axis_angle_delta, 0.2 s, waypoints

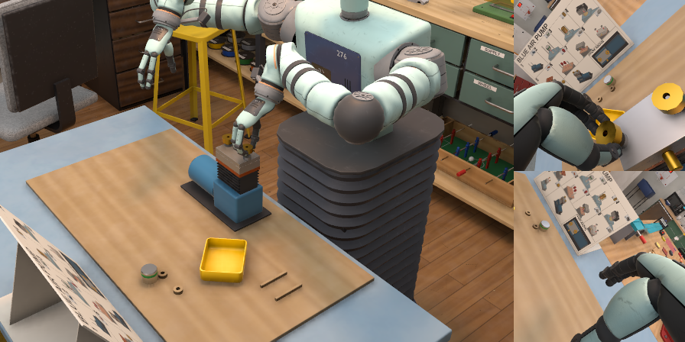R 459 -211 1102, 0 0 -100, 94 34 0, 81, tips 13 -10 103, 18 89 104, 3 90 105. L 401 42 1009, 1 0 -100, -99 -15 -1, 21, tips 13 -22 104, 18 -57 105, 3 -55 104. Base. Camera 1162 1009 1767, -53 -64 -55, -78 63 1

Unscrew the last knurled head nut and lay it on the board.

right position: 0.1 0.2 0.0; rotation: -0.96 0.26 0.14 0.1; thumb: 0.0 0.0 0.0; index: 0.0 0.0 0.0; middle: 0.0 0.0 0.0
left position: -0.1 0.0 0.0; rotation: -0.46 0.73 0.51 0.6; gripper: 0.7; thumb: 0.2 -1.2 -0.3; index: -0.1 0.7 -0.2; middle: 0.1 0.2 0.0
base: 0.0 0.1 0.0
